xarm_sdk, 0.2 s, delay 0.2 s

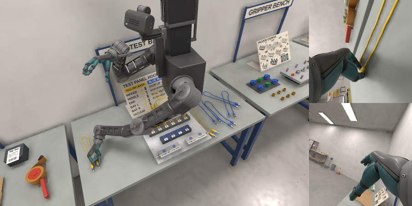R 439 59 617, 47 60 -65, 63 28 72, 96, tips 15 -12 123, 21 106 124, 4 106 125, -13 107 122. L 622 136 14, -16 62 -77, -97 -26 -1, 1, tips 15 -36 124, 16 -60 125, 7 -43 70, -10 -41 61. Base. Camera 331 868 1109, -14 -72 -68, -96 27 -9
right.set_servo_cartesian([439.5, 58.7, 616.8, 131.8, -14.0, 129.4])
right.set_gripper_position(850)
right.move_thumb(15.0, -12.0, 123.1)
right.move_index(21.1, 105.7, 124.2)
right.move_middle(4.0, 106.2, 125.3)
right.move_ring(-12.5, 106.7, 121.6)
left.set_servo_cartesian([621.9, 136.4, 13.7, -179.5, 40.0, -74.9])
left.set_gripper_position(5)
left.move_thumb(14.8, -36.3, 124.0)
left.move_index(16.1, -60.2, 125.0)
left.move_middle(6.6, -43.3, 69.6)
left.move_ring(-10.1, -40.6, 61.2)
base.move(0.0, 0.0, 0.0)

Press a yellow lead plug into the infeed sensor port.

right.set_servo_cartesian([439.1, 58.4, 616.5, 131.8, -14.0, 129.4])
left.set_servo_cartesian([619.7, 133.7, 35.9, -179.7, 39.9, -75.0])
left.set_gripper_position(2)
left.move_thumb(16.8, -54.3, 117.0)
left.move_index(18.7, -42.1, 118.0)
left.move_middle(6.6, -43.4, 65.7)
left.move_ring(-10.1, -41.8, 56.7)
